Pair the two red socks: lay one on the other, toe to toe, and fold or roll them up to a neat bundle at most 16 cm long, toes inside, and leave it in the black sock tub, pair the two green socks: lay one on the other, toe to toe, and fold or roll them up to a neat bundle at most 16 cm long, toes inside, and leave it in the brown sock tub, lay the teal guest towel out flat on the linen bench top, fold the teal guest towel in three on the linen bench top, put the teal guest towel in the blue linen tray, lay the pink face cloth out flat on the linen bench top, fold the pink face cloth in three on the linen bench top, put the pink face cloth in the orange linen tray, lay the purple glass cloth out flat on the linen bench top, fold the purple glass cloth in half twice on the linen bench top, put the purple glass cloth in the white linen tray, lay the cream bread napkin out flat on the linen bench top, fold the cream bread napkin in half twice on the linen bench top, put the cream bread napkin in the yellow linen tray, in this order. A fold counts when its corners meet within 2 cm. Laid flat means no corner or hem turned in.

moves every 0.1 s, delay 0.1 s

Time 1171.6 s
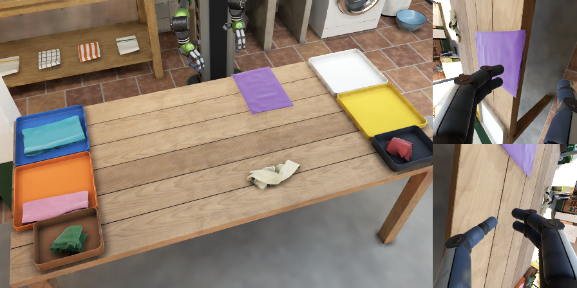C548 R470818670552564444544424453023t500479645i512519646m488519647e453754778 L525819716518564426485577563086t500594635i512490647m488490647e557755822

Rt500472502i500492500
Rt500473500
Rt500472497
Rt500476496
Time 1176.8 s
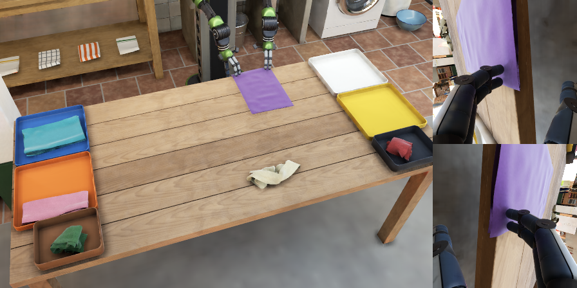C548 R519846693548562438538421451090t500403632i512510646m488509646e458755783 L563846707497562421503579562089t500597633i512490647m488490647e559754815

hold
hold
hold
L500500500
R500500500
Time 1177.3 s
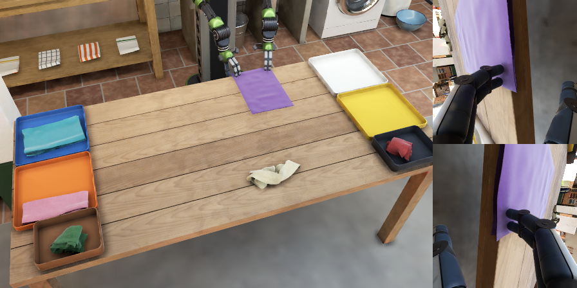C548 R519847694548562438538421451090t500403632i512510647m488510647e458754782 L563847707497562421503579562090t500597633i512490647m488490647e559754814

hold
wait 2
R499500502 L499500503
R499500504 L498500504
R499500505 L498500506
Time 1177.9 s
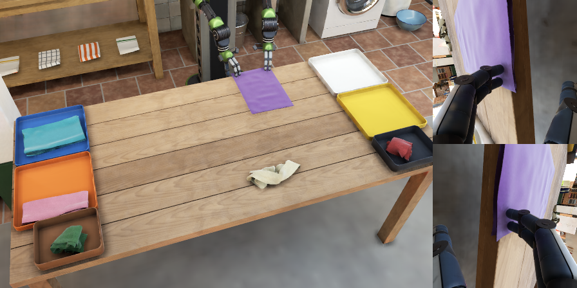C548 R519847693548562438538421451090t500403632i512510647m488510647e458754782 L563847707497562421503579562090t500597633i512490647m488490647e559754814

R498500506 L498499506
hold
hold
hold
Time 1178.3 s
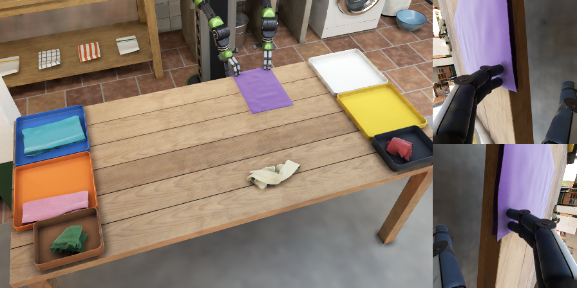C548 R518847695548562438538421451091t500403632i512511647m488511647e457755783 L562847708497562421503579562090t500597633i512490647m488490647e559754815

hold
Lt500490507
Lt500478513
Lt500484509
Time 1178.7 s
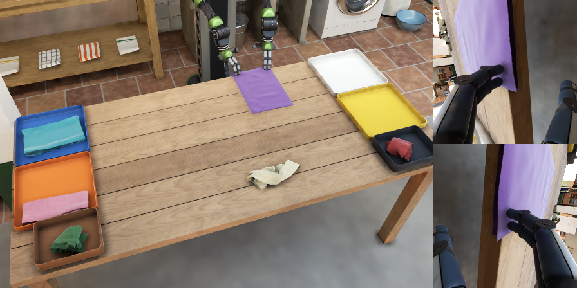C548 R518847695548562438538421451091t500403632i512511647m488511647e457755783 L562847708497562421503579562085t500592636i512490647m488490647e559754815

Lt500475511
Lt500472509
Lt500472507
Lt500471504
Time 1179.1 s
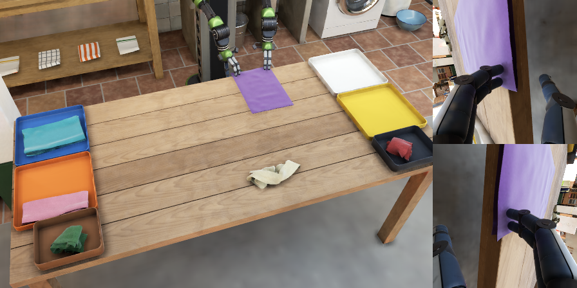C548 R518847695548562438538421451091t500403632i512511647m488511647e457755783 L562847708497562421503579562054t500561650i512490647m488490647e559754815

Lt500471501
Lt500471499
Lt500476496
Lt500483495
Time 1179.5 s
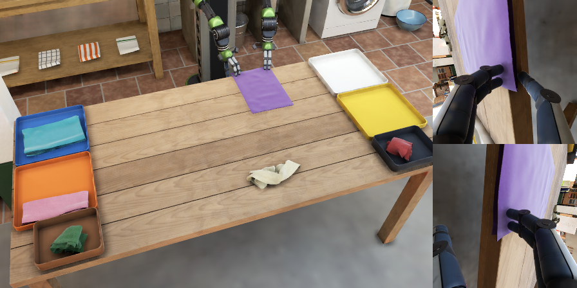C548 R518847695548562438538421451091t500403632i512511647m488511647e457755783 L562847708497562421503579562019t500526652i512490647m488490647e559754815

Lt500487495
Lt500485493
Lt500484492
Lt500483491
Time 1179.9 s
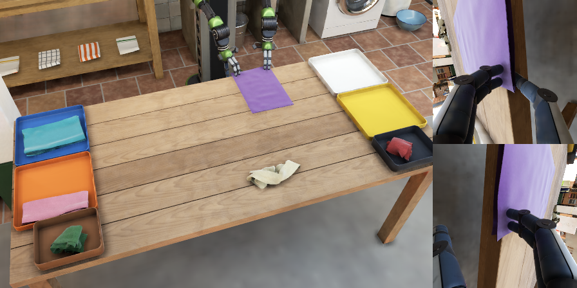C548 R518847695548562438538421451091t500403632i512511647m488511647e457755783 L562847709497562422503578562006t500513646i512489647m488490647e559755816

Lt500483491
hold
Lt500487495
Rt500504503 Lt500491498
Rt500516510 Lt500494501
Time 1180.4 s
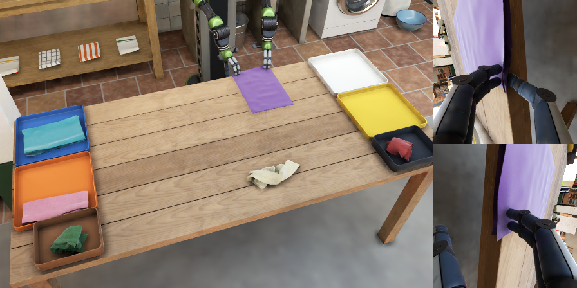C548 R518847695548562438538421451091t500403632i512511647m488511647e457755783 L562847710497562422503578562003t500507643i512487648m488487647e559755816

Rt500513508 L500499496499500500500t500498503
Rt500516509 Lt500502503
Rt500528511 Lt500507503
Rt500528510 Lt500511502
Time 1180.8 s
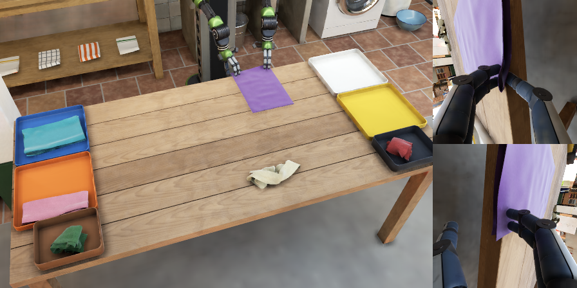C548 R518847695548562438538421451077t500417642i512511647m488511647e457755783 L562847710497562422502578562002t500506646i512487648m488487648e559755816

Rt500529507 Lt500512500
Rt500529503 Lt500508498
Rt500529501 Lt500502496
Rt500529498 Lt500493495
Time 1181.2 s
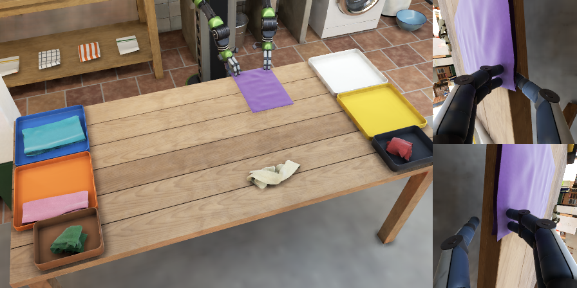C548 R518847695548562438538421451041t500452652i512510647m488511647e457755783 L562847708497562421502579562012t500519647i512490647m488490647e559754815

Rt500522496 Lt500492499
Rt500516495 Lt500494501
Rt500511495 Lt500494503
Lt500491502
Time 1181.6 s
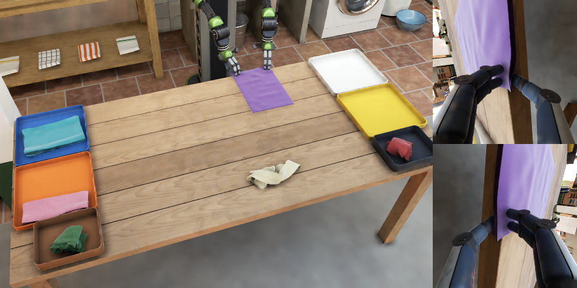C548 R518847695548562438538421451011t500482649i512510647m488511647e457755783 L562847709497562421502579562007t500514645i512490647m488490647e559755816

Rt500508496 Lt500491502
Rt500509495 Lt500491500
Rt500509495 Lt500492498
Lt500495495
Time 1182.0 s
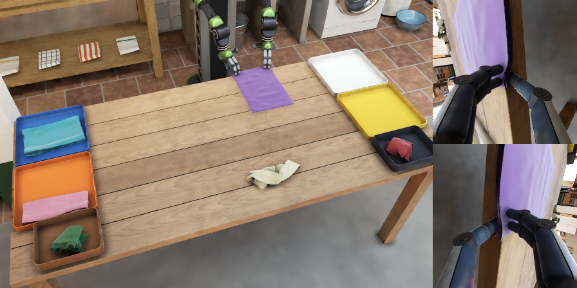C548 R518847695548562438538421451004t500489645i512511647m488511647e457755783 L562847710497562422502578562003t500509648i512489647m488489647e559755816

Lt500504497
Rt500496502i500495500m500498499 Lt500494497i500506499m500506499
R500498500 L500497497t500497499
R500497501i500494500 L499496499t500498500i500506500m500506500
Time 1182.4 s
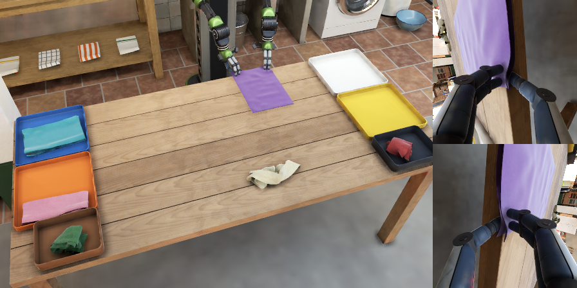C548 R518847695548562438538421451003t500491644i512511647m488512647e457755783 L562847709497562422502578562004t500512646i512490647m488490647e559755816

R499497502i500493499m500499500 L499496499i500507499m500506499
R499497503i500493499 L499496500t500498498i500507499m500507499
Ri500493499 L499497501t500495498i500505499m500505499
R499498503t500504499i500496498m500497499 Lt500491497i500504498m500504498
